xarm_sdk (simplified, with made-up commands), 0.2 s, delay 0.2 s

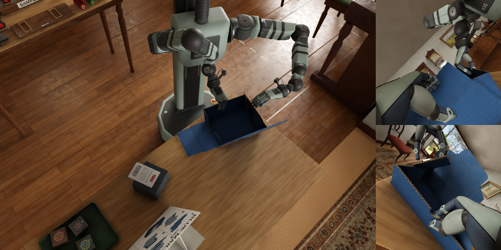R 376 20 831, 21 4 -98, 96 19 21, 0, tips 12 31 104, 18 41 105, 4 40 106, -10 40 102. L 441 171 887, 12 -68 -72, -12 71 -69, 59, tips 13 -3 105, 18 -75 105, 3 -75 105, -10 -76 102. Base. Camera 1161 -399 2017, -52 16 -84, 28 96 1
right.set_servo_cartesian([376.5, 20.3, 830.7, 167.6, 0.0, 101.3])
right.set_gripper_position(0)
right.move_thumb(12.5, 31.2, 104.2)
right.move_index(17.8, 40.7, 104.7)
right.move_middle(3.8, 40.4, 105.5)
right.move_ring(-10.1, 39.6, 102.1)
left.set_servo_cartesian([441.5, 171.0, 887.2, -136.2, 0.0, -170.1])
left.set_gripper_position(624)
left.move_thumb(12.6, -3.4, 104.7)
left.move_index(17.5, -75.5, 104.7)
left.move_middle(3.2, -74.9, 105.3)
left.move_ring(-10.4, -75.9, 101.9)
base.move(0.0, 0.0, 0.0)

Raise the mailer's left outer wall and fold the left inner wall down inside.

right.set_servo_cartesian([376.6, 20.8, 827.2, 167.9, -0.1, 101.1])
right.move_thumb(17.2, 68.3, 81.2)
right.move_index(15.8, 21.8, 94.3)
right.move_middle(4.4, 27.4, 98.1)
right.move_ring(-9.2, 33.3, 98.9)
left.set_servo_cartesian([442.1, 164.4, 881.3, -141.7, 0.2, -170.2])
left.set_gripper_position(625)
left.move_thumb(12.7, -3.3, 104.7)
left.move_index(17.3, -74.9, 105.0)
left.move_middle(3.2, -75.1, 105.3)
left.move_ring(-10.5, -75.7, 101.9)
base.move(0.1, 0.1, 0.0)
